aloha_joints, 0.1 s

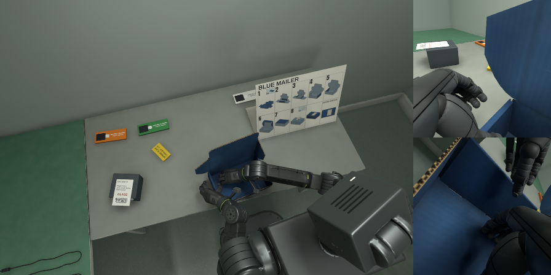R joints 19 12 -61 100 26 -60 -17, 361 98 814, 12 -2 -99, 24 97 1, 71, tips 11 -3 104, 17 81 105, 4 81 105, -10 81 102, -23 81 90. L joints -31 15 -22 133 133 63 -67, 361 189 888, 64 -24 -73, -43 -90 -9, 45, tips 12 -11 105, 18 -68 105, 3 -68 105, -11 -69 102, -23 -70 92. Torso joints 797. Base. Camera 128 258 1947, 39 -10 -92, -32 -95 -3
[-0.547, 0.266, -0.388, 2.316, 2.323, 1.106, -1.175, 0.56, 0.012, -0.011, 0.105, 0.018, -0.068, 0.105, 0.003, -0.068, 0.105, -0.011, -0.069, 0.102, -0.023, -0.070, 0.092, 0.330, 0.209, -1.057, 1.744, 0.455, -1.052, -0.299, 0.88, 0.011, -0.003, 0.104, 0.017, 0.081, 0.105, 0.004, 0.081, 0.105, -0.010, 0.081, 0.102, -0.023, 0.081, 0.090, 0.797, 0.000, 0.000, 0.000]

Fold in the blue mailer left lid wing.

[-0.616, 0.593, -0.274, 2.345, 2.500, 0.780, -1.054, 0.56, 0.013, -0.010, 0.104, 0.018, -0.068, 0.105, 0.003, -0.067, 0.105, -0.011, -0.069, 0.102, -0.023, -0.070, 0.092, 0.327, 0.211, -1.059, 1.728, 0.458, -1.037, -0.308, 0.85, 0.012, -0.001, 0.104, 0.018, 0.079, 0.105, 0.004, 0.081, 0.105, -0.010, 0.081, 0.102, -0.023, 0.082, 0.089, 0.796, 0.000, 0.000, 0.000]
